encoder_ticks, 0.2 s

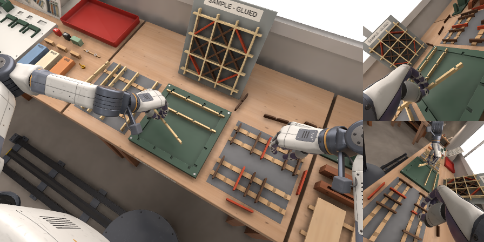R joints 82 58 -75 79 119 -85 -69, 554 -308 138, -1 0 -100, -1 100 0, 7, tips 15 31 124, 16 62 125, 6 44 74, -10 40 66, -21 39 59. L joints 80 45 -89 123 46 -66 61, 508 82 78, 6 -3 -100, -91 41 -7, 0, tips 15 -40 124, 23 -55 126, 6 -55 126, -10 -40 61, -20 -38 55. Torso joints 656. Camera 262 -197 740, 36 27 -89, 52 -85 -5
2981,2708,1200,2947,3401,1084,1259,7,15,31,124,16,62,125,6,44,74,-10,40,66,-21,39,59,2963,2564,1040,3449,2574,1294,2745,0,15,-40,124,23,-55,126,6,-55,126,-10,-40,61,-20,-38,55,656

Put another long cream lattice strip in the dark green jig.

2981,2708,1200,2947,3402,1084,1259,7,15,32,125,15,62,125,6,44,74,-10,40,66,-21,39,60,2944,2423,1045,3430,2494,1092,2967,0,17,-61,116,22,-45,122,5,-44,120,-10,-40,61,-20,-38,55,656
